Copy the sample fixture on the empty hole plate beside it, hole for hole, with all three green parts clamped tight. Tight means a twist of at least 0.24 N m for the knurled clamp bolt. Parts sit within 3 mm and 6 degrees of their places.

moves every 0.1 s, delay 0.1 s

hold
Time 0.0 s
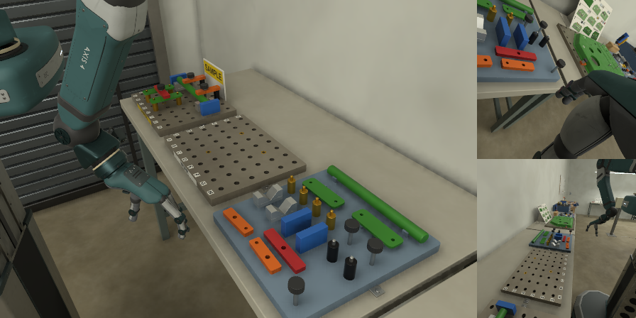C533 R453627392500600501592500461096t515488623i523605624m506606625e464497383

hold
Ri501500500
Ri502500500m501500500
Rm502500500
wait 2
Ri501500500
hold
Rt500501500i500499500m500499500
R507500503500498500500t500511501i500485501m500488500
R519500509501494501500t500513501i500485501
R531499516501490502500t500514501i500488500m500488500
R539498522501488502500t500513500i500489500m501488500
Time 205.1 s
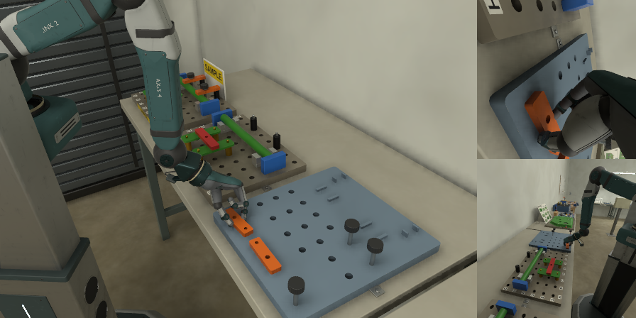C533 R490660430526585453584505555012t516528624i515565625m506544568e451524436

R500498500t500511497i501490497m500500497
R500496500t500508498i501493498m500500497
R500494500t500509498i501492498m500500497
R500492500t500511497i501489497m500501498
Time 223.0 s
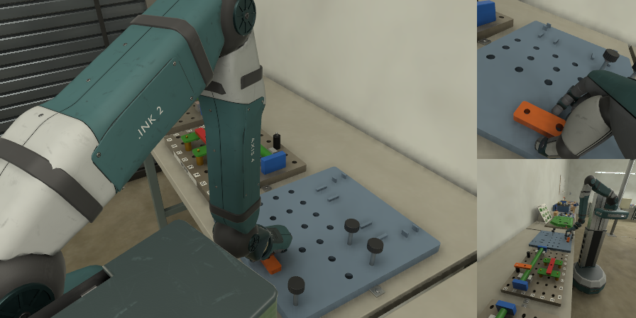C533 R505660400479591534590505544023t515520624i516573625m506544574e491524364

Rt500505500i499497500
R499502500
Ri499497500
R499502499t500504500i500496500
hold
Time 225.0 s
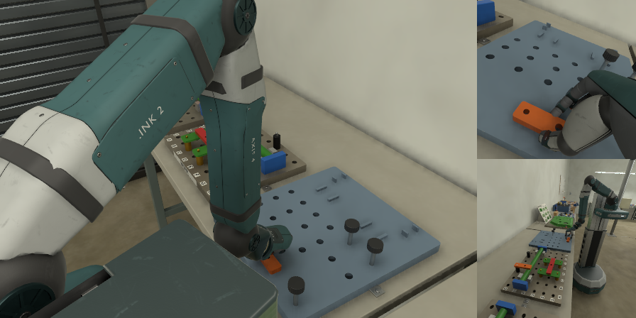C533 R505660400478592534590505544011t515529624i516567625m506544566e491524364

R500494500m500501498
R500486500t501509498i501491498m500501498
R500478500t501511497i501489497
R503469499500501500500t501512496i501487496
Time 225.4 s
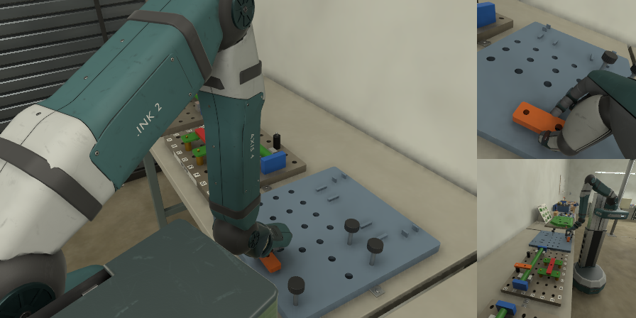C533 R505656400478592534590505544012t515529624i516567625m506545563e490519362

R507464499t502514496i502485496
R514467498500503500500t502516495i503484495
R522476497500505500500t502517495i503483495
R534486496500507500500
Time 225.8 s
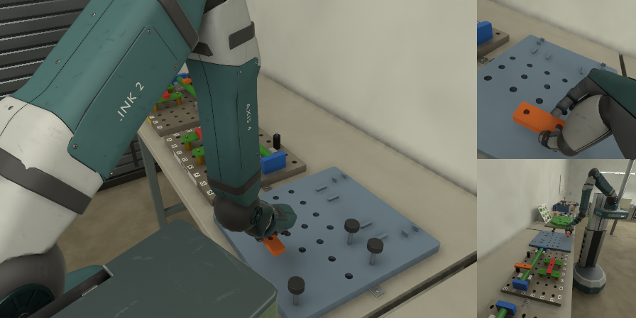C533 R510643399480592535591505541012t515529624i516567625m506545563e488507355

R544492495500509500500
R551496494500510500500
R555499493500510500500
R556500492500510500500
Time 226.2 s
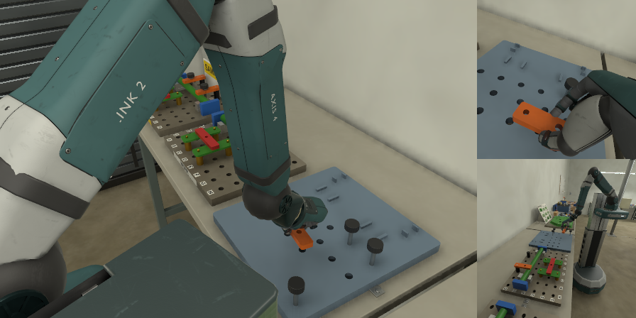C533 R525641398483591537595506530011t515529624i516567625m506545563e493507350

R556499492500509499500
R557499491500508499500
R557499491500508499500
R557499491500508500500
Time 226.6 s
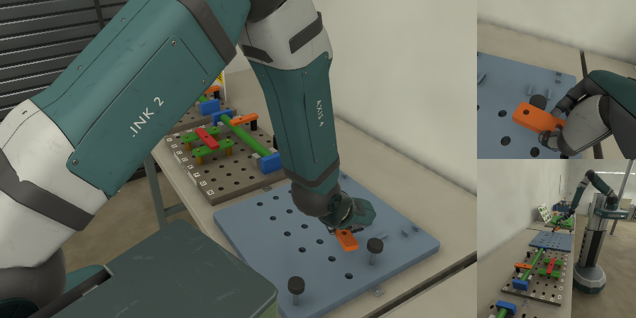C533 R548641396488592538598505518011t515529624i516567625m506545563e501511346

R557499491500508500500
R556499491500507499500
R554499491500506499500
R548498492500505499500
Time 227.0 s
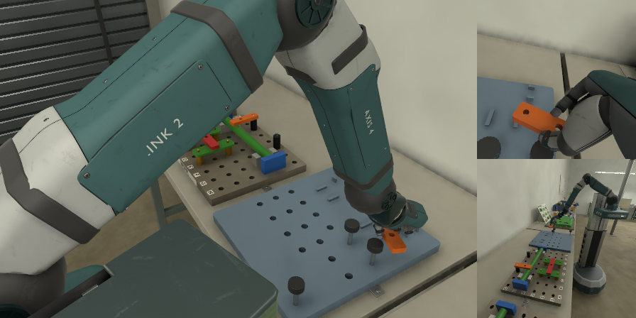C533 R572641393492592539600506507011t515529624i516567625m506545563e509517341

R539498493500504499500
R522499496
R508499498
hold
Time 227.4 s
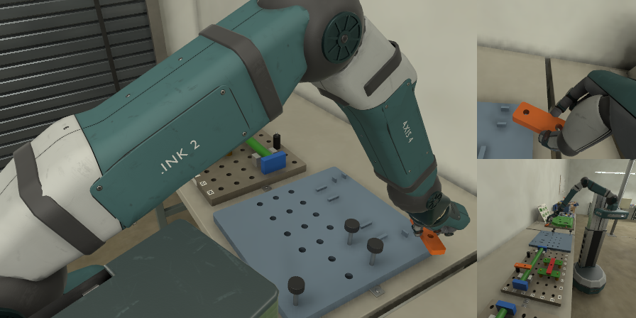C533 R588641391495592539600505501011t515529624i516567625m506545563e514524339

hold
hold
hold
R500499499500501500500
hold
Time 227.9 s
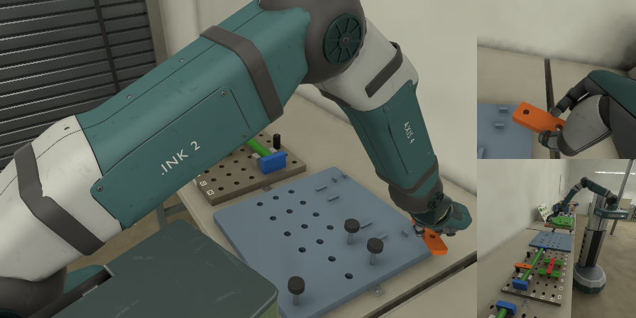C533 R588641391495592539600505501011t515529624i516567625m506545563e514524339

hold
R500499500500500500500
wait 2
B501500499
B504500498
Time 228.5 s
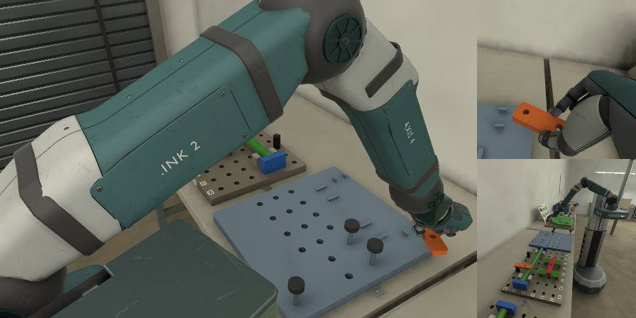C533 R588641391495592540600505501011t515529624i516567625m506545563e514524339

R499499500 B509500496
B515500494
B521500492
B526500490
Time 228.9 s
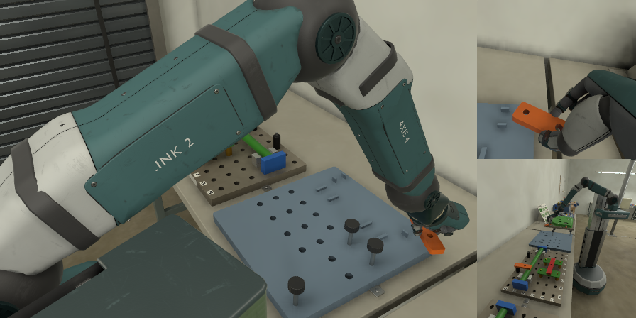C533 R586641392495592540600505499011t515529624i516567625m506545563e511524342

B530500488
B535500486
B539499484
B544499482
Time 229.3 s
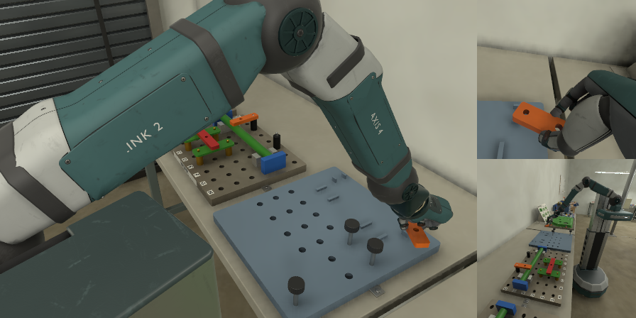C533 R582641397496592540600505497011t515529624i516567625m506545563e505524348

B548499482
B553499482
B556499480
R500499499 B560499478
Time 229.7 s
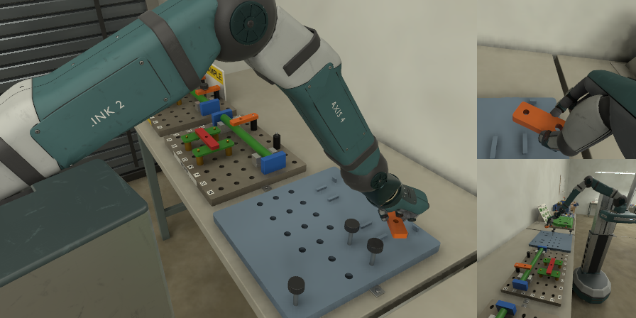C533 R574641404499592540599505491011t515529624i516567625m506545563e495524360

B563499476
B566498475
B568498474
B571498474
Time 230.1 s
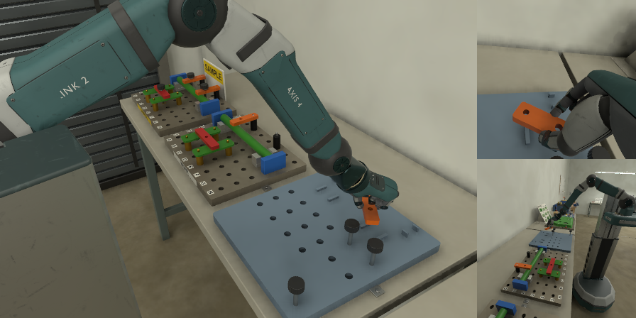C533 R563641415502592540599505484011t515529624i516567625m506545563e482524376

B573498474
B575498472
B576498472
B577498472
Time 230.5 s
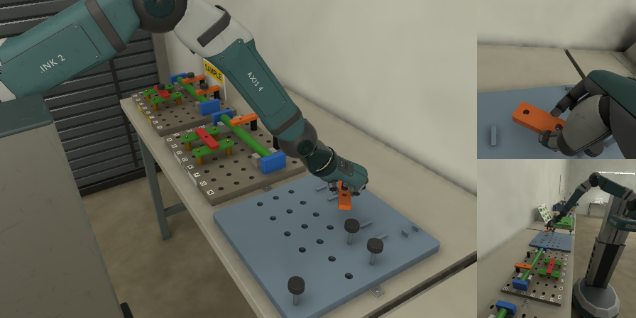C533 R552641428505592540597505476011t515529624i516567625m506545563e468524396

Rt503517495i502484496 B577498471
B577498471
B578498471
B578498471
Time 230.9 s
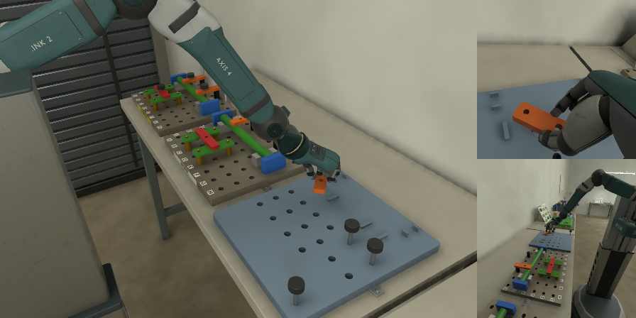C533 R541641446509592539594505467011t516530624i516567625m506545563e452524425

B577498471
B575498472
B573498472
B572498473
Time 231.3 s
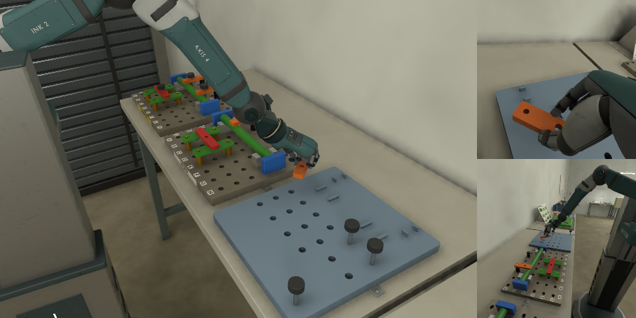C533 R533641460511592538592505460011t516530624i516567626m506545563e444524442

B570498474
B568498475
B564498477
B561498478
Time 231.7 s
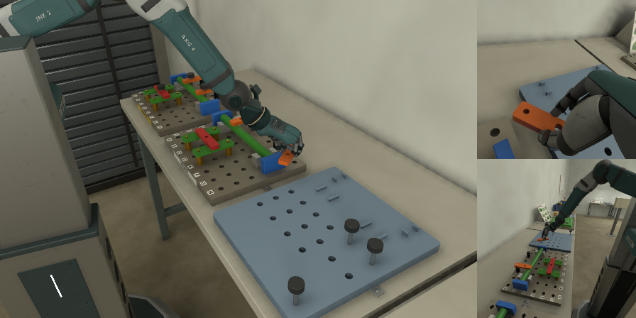C533 R526641475514592537588505453011t516530624i516567626m506545563e436524465

B558499480
B555499481
B550499481
B546499482
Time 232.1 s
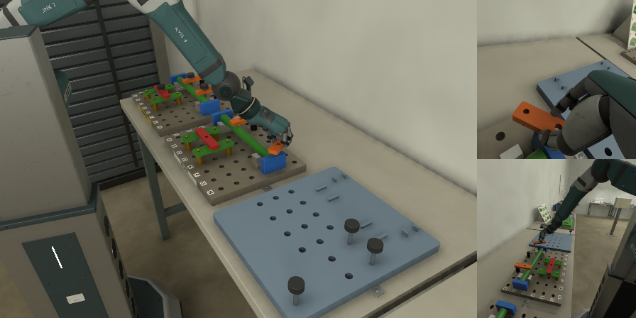C533 R521641489517592536585505448011t516530624i516567626m506545563e431524484

R500499499 B542499485
B537499487
B532499488
B528499491
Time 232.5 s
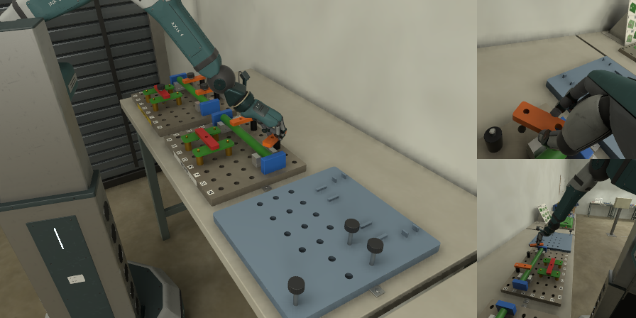C533 R518641498519592535582505444011t516530624i516567626m506545563e428524498

B523499493
B517499495
B512499496
B507499497
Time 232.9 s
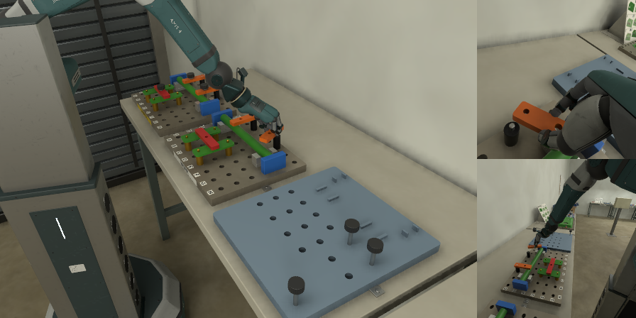C533 R517641504519592535581505442011t516530624i516567626m506545563e426524506

hold
hold
hold
hold
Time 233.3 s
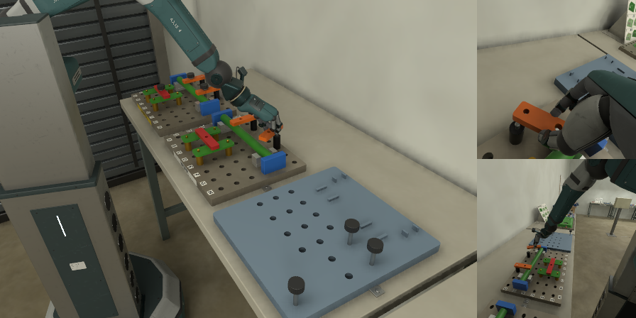C533 R517641506519592535581505442011t516530624i516567626m506545563e426524508

hold
hold
hold
R499500504499498498500 B500500500
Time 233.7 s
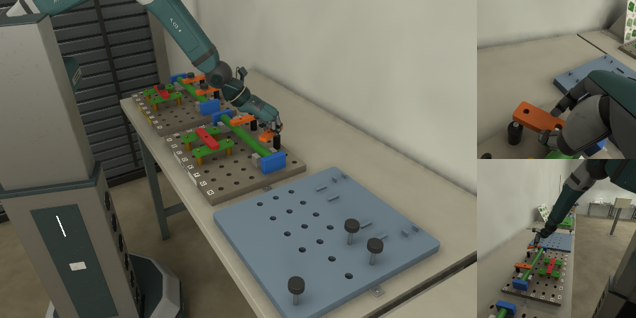C533 R517641505519592535581505441011t516530624i516567626m506545563e426524507

R499502508498497496500
R499506508498497497500
R500509505499498498500
R500507502
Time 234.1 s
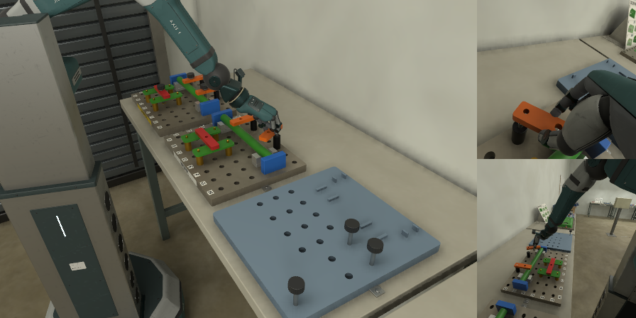C533 R516642507522592534583501444011t516530624i516567626m506545563e427524508

hold
hold
hold
hold
R500499500501500501500t501516495i502483494
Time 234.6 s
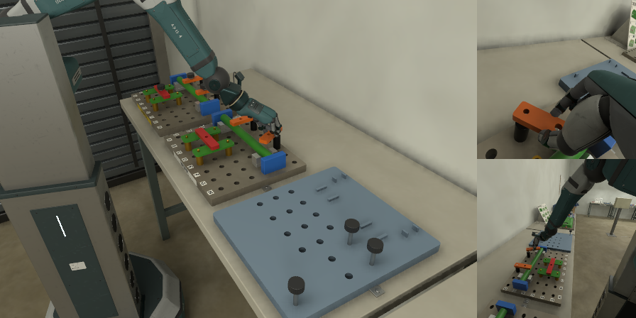C533 R516644508522592534583500445011t516530624i516567626m506545563e427526508

R500501501
R500504501
R499507500500500500500
R499509499
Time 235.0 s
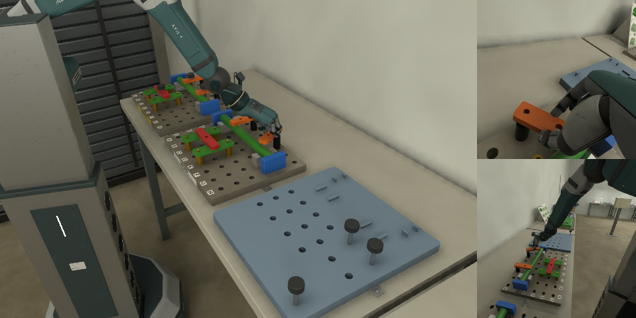C533 R516645508521592534583501444011t516529624i515567625m506545563e428527509

R499509500
R500505500
hold
hold
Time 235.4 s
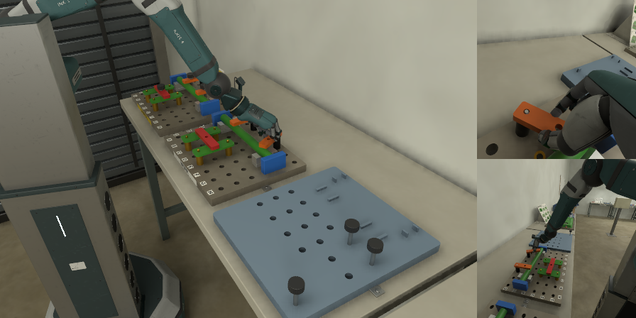C533 R516648508521592534583501444011t516529624i515567625m506545563e429529509

hold
Rt500508498i501492498
Rt499500500i500499500
Rt500498500i500502500
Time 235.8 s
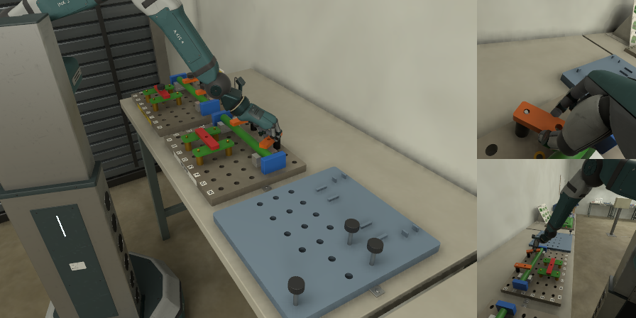C533 R516648508521592534583501444013t515529624i515568625m506545563e429529508

Rt500496500i500504500
Rt500492500i500507500m500499503
Rt500492500m500499507
Rt500495500i500502500m500498507
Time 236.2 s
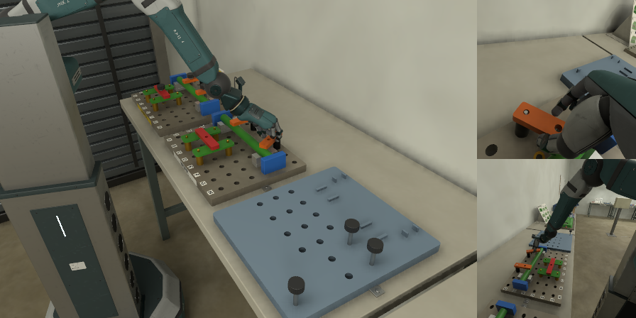C533 R516648508521592534583501444021t515523624i515573625m506544564e429529508

Rm500500506
R498500499m500500505
R495500498500501500500
R492499498
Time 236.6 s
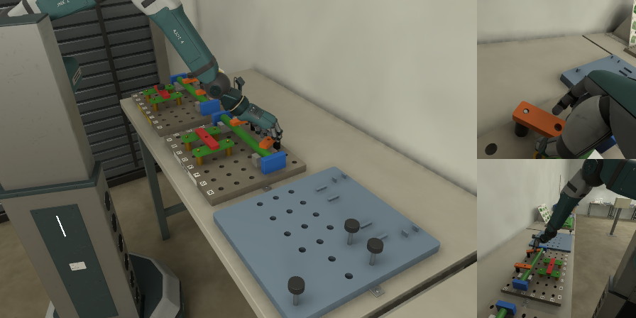C533 R516648508521592534583501444024t515520624i515574625m506543573e429529508

R491499500
R491500503
R491500504m500500501
R491500504500499500500
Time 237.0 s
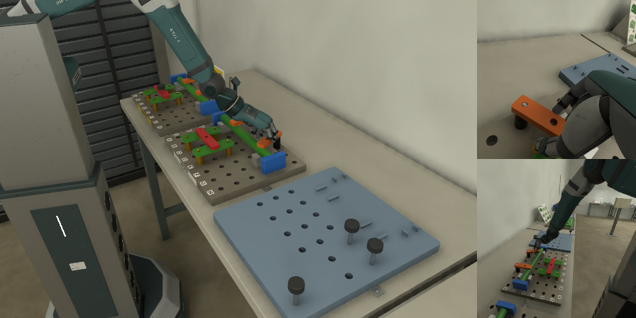C533 R512648508522591534583501444024t515519624i515575625m506543574e428527508

R491500504
R492500504
R494500503
R496500502
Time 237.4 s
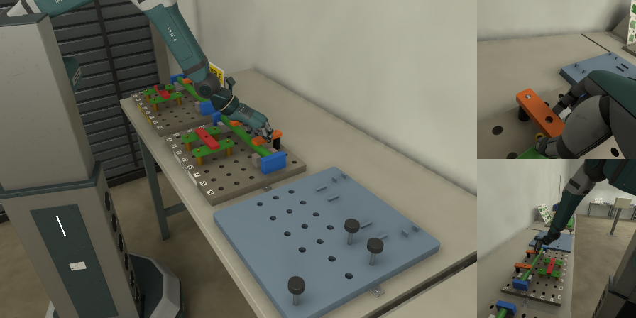C533 R509648510522591534583501444024t515519624i515575625m506543574e427525509

hold
hold
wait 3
R499500501i500498500
hold
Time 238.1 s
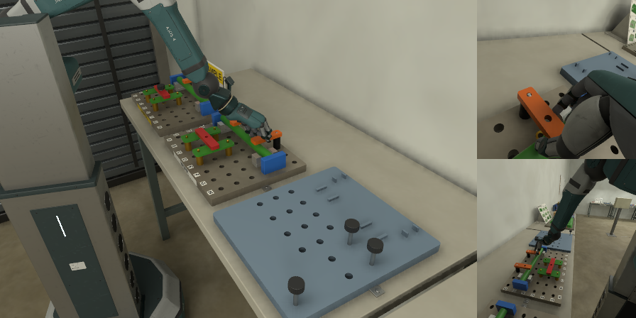C533 R508648510521591534583501444024t515519624i515575625m506543574e427525509

hold
hold
R500494500
R500488500
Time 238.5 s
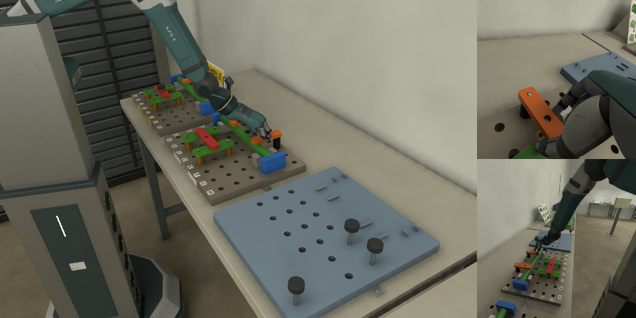C533 R508648510521591534583501444024t515519624i515574625m506543574e427525509

R500484500
R500485500i500501500
R500491500
hold
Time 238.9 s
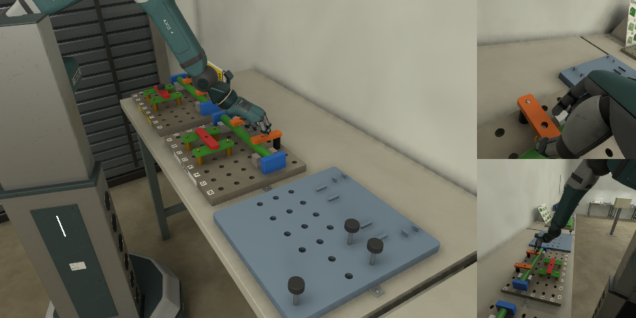C533 R508643510522591534583501444024t515519624i515573625m507543574e425521509

hold
hold
Rt500496501i501505501m499500504
Rt500487502i503514502m499505522
Rt500477501i504523501m498527543
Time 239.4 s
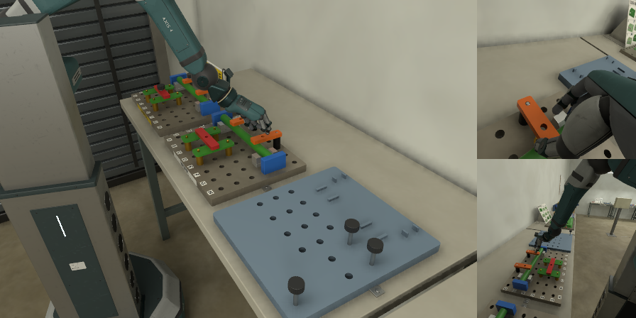C533 R508642510521591534583501444033t515514625i516581627m506543582e425520509

Rt500475498i505522498m499552543
Rt500482497i506516497m499555526
Rm503533506
Rm502516500
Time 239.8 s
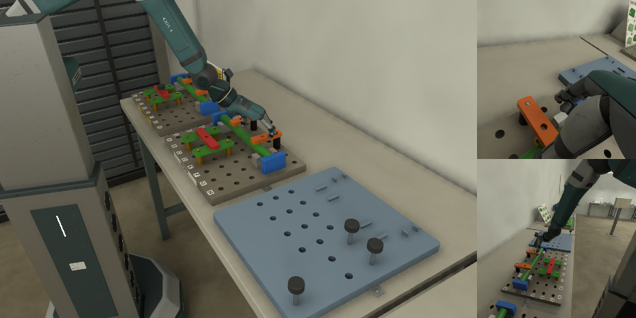C533 R508642510521591534583501444094t515490624i522602626m504596626e425520509

hold
hold
hold
B498500501
B491500506
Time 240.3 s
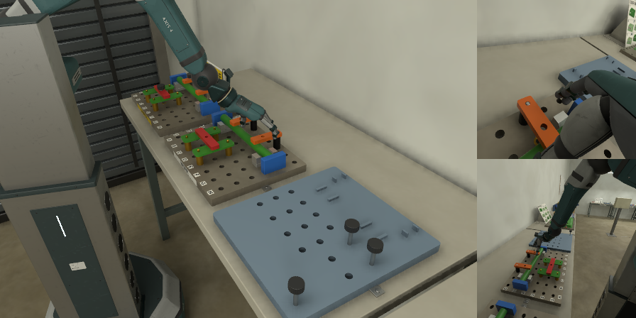C533 R508642510521591534583501444096t515488623i524605625m506606626e425520509

B479500514
B467499521
R500500498 B456499527
R500500500 B447499532
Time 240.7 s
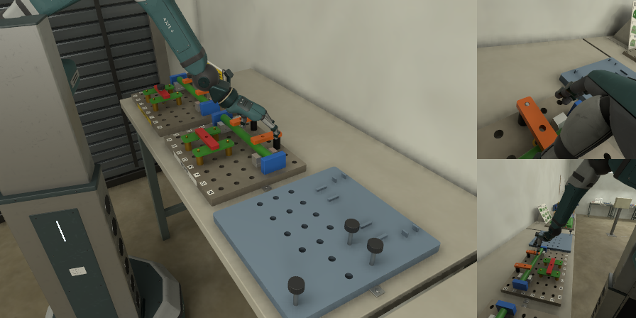C533 R509642509520591535585501448096t515488623i524605625m506606626e426520505

B439498537
B435498543
R500500500 B433497543
B434498542
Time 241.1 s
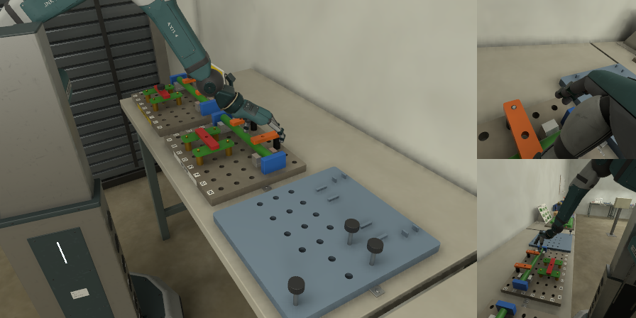C533 R512642502516591537590501457096t515488623i524605625m506606626e430520489

B437498540
B443498537
B451498533
B461499525
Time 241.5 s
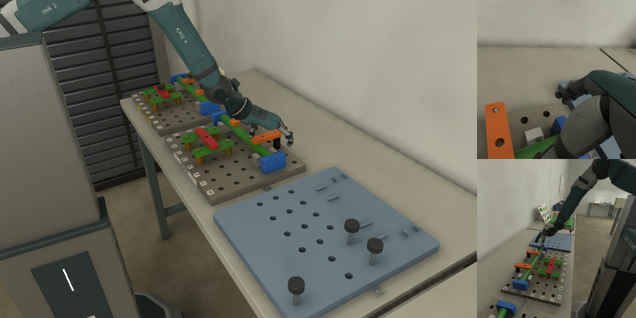C533 R516642495512591539595502468096t515488623i524605625m506606626e436520472

R500500501 B472499517
R500500500 B484500509
B495500499
B501500486
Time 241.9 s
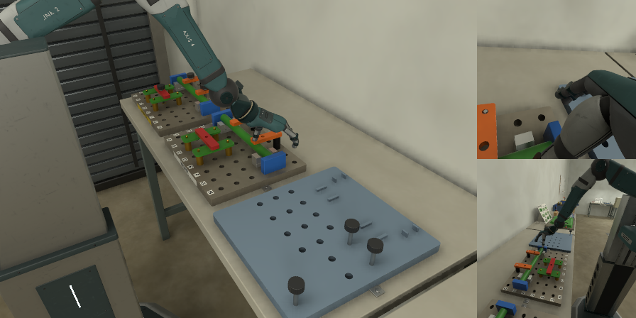C533 R519642491509591540596502474096t515488623i524605625m506606626e440520465

B501500472
R500499499 B500500456
R501499497 B500500443
B500500434
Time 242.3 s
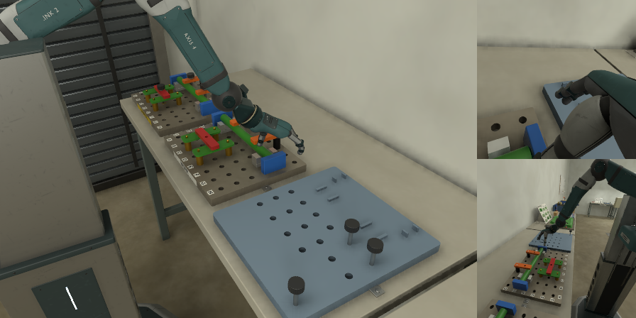C533 R524642477513591538593501464096t515488623i524605625m506606626e443520456

B500500428
R500500500 B500500426
B500500428
B500500435
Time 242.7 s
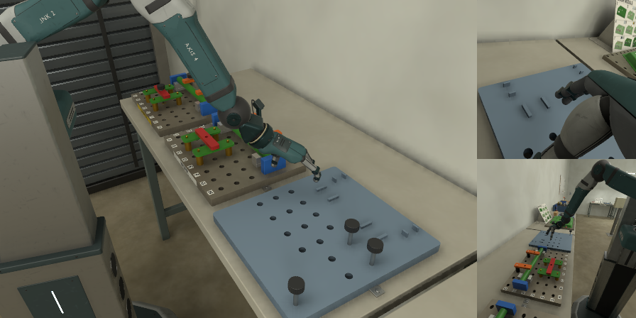C533 R529642449520591535585501448096t515488623i524605625m506606626e446520445

B500500444
B500500456
R500500501 B500500471
B500500487
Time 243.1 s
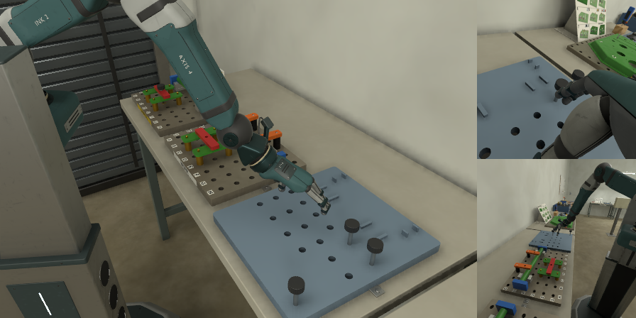C533 R529642420526591531575501433096t515488623i524605625m506606626e446520431

R500500502
hold
hold
hold
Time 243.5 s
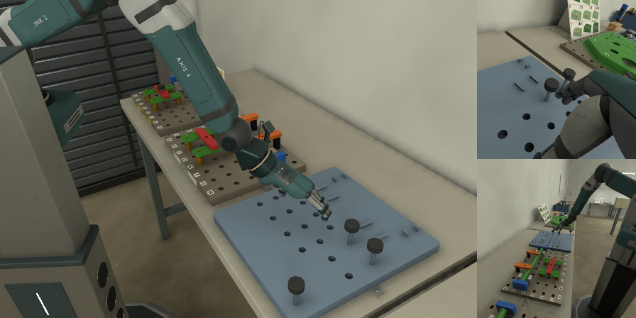C533 R529642419526591531574501433096t515488623i524605625m506606626e447520431

R504497498498498501500t500515502i500489501m500490500
R510494497496495502500t500516502i500488501m500489500
R516493494493492503500t500513501i500489500m500489500
R520495492491489504500t500509499i500491499m500489499
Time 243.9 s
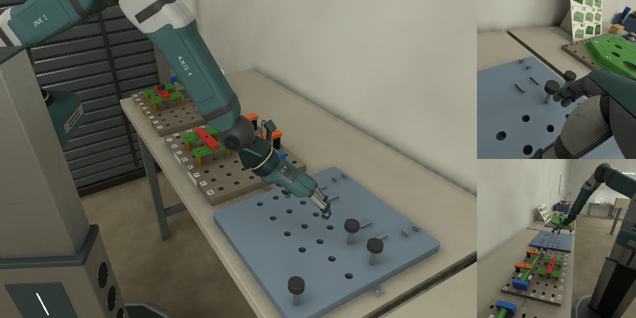C533 R531641418524593529576501435081t515500625i523595626m506598626e447520431

R524496490490488505500t500508499i500490499m500489499
R526495489489487506500t500510500i500489500m500488500
R526495488489486506500t500504500i500494500m500490500
R525495488489486505500t500503500i500495500m500495500
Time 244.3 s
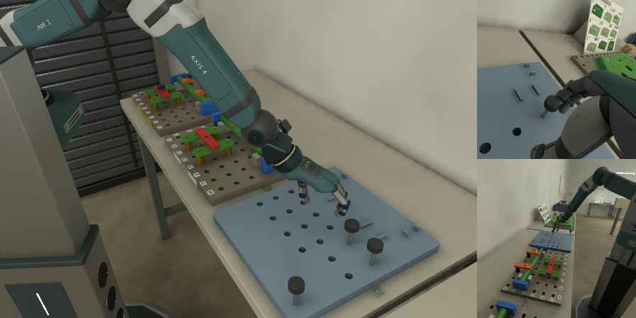C533 R540639414513597519586499449057t515511624i523582625m506584625e449524430

R524496490490487504500t500502500m500497500
R522497491491488504500t500499500i501500500m501500500
R518500493493490504500t500504500i500498500m500497500
R514505494494492503500t500502500i500499500m500499500
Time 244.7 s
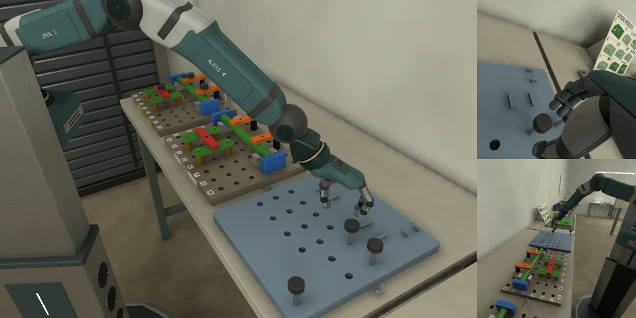C533 R550637410503600506594499467049t515514625i524578625m506578625e451532429

R509516496496495501500t500506499i500497500m500497499
R505525498498497500500t500501500i500500501m500501500
R502526499i500501500
R501519500t500498500i500501500
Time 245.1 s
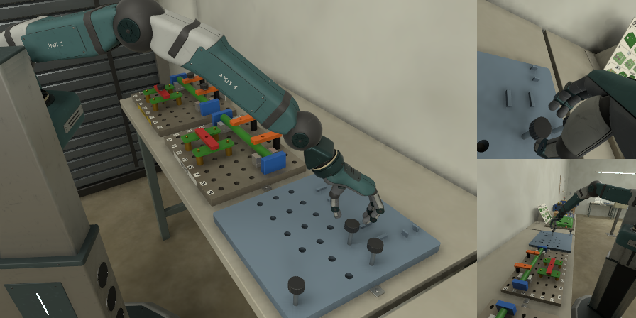C533 R554643408500600500597500475043t515518624i524576625m506576625e454542429

R500510500t500499500
R499504500
hold
hold
